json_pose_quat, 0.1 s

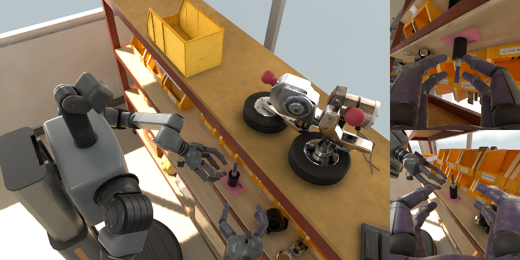R 419 -326 165, 55 81 -17, 83 -56 1, 90, tips 22 -54 176, 22 54 176, -22 54 176, -22 -55 176. L 475 -114 110, 61 -50 -61, 58 81 -8, 34, tips 22 27 176, 22 -26 176, -22 -27 176, -22 27 176. Camera 37 -642 1143, 34 56 -76, 85 -52 0
{"right": {"position": [0.419, -0.326, 0.165], "rotation": [0.299, -0.676, -0.361, -0.569], "gripper": 0.090, "thumb": [0.022, -0.054, 0.176], "index": [0.022, 0.054, 0.176], "middle": [-0.022, 0.054, 0.176], "ring": [-0.022, -0.055, 0.176]}, "left": {"position": [0.475, -0.114, 0.110], "rotation": [0.408, 0.261, 0.859, -0.168], "gripper": 0.034, "thumb": [0.022, 0.027, 0.176], "index": [0.022, -0.026, 0.176], "middle": [-0.022, -0.027, 0.176], "ring": [-0.022, 0.027, 0.176]}}

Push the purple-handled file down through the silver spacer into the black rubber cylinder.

{"right": {"position": [0.420, -0.326, 0.165], "rotation": [0.299, -0.676, -0.360, -0.569], "thumb": [0.022, -0.055, 0.176], "index": [0.022, 0.055, 0.176]}, "left": {"position": [0.448, -0.117, 0.112], "rotation": [0.377, 0.315, 0.852, -0.182], "index": [0.022, -0.027, 0.176], "ring": [-0.022, 0.028, 0.176]}}
